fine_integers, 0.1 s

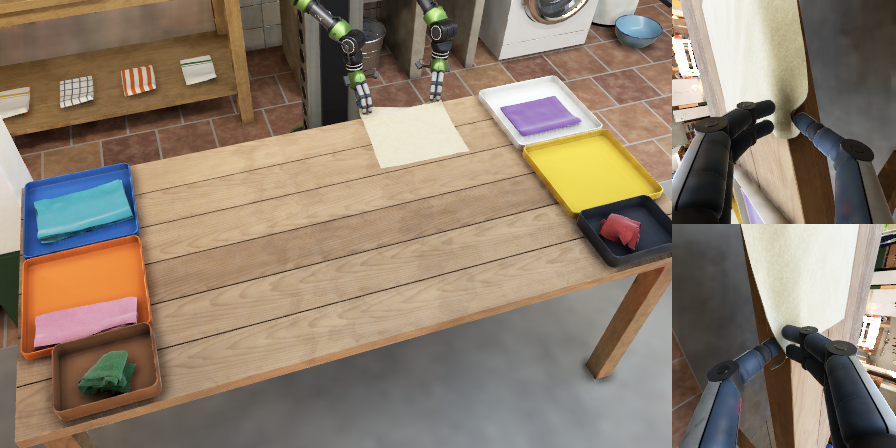R 421 -41 12, 79 3 -61, 61 3 79, 0, tips 0 -9 146, 12 6 147, -12 7 147. L 437 221 10, 70 -37 -61, -54 29 -79, 19, tips 0 19 146, 12 -17 147, -12 -17 147. Base. Camera 2092 -697 1393, -64 21 -74, 31 95 0
42117,-4099,1164,16463,17173,8410,0,0,-871,14594,1152,630,14705,-1151,745,14748,43652,22061,1030,-12721,21225,-10366,1885,0,1856,14555,1151,-1729,14672,-1152,-1749,14672,0,0,0

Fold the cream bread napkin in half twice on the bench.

42088,-4102,1174,16460,17174,8406,0,0,-19,14241,1152,-88,14420,-1152,-71,14432,43692,22046,1046,-12717,21231,-10370,1921,0,2460,14553,1152,-1340,14673,-1151,-1343,14674,-14,3,0
